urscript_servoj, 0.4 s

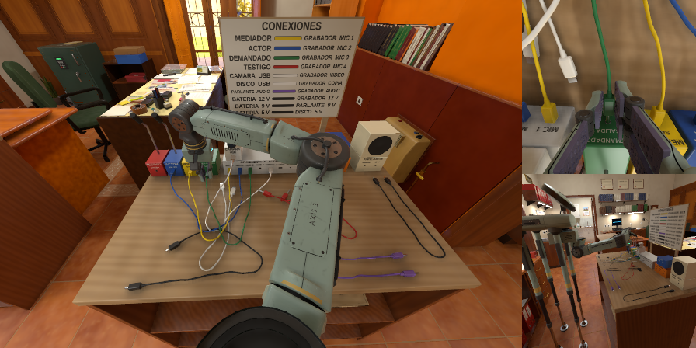R joints 27 102 -86 95 93 -88 65, 760 202 49, 18 2 -98, -8 100 0, 14. Torso joints 618. Base. Head 0 41. Camera 240 0 505, 75 0 -66, 0 -100 0
servoj([0.4647, 1.7803, -1.4957, 1.6602, 1.6197, -1.5426, 1.1264])
rq_move(225)
set_torso([0.618])
set_base([0.000, 0.000, 0.0000])
set_head([0.0009, 0.7192])

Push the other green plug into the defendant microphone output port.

servoj([0.4430, 1.7722, -1.5003, 1.6029, 1.6092, -1.5412, 1.0876])
rq_move(235)
set_base([0.000, 0.000, 0.0001])
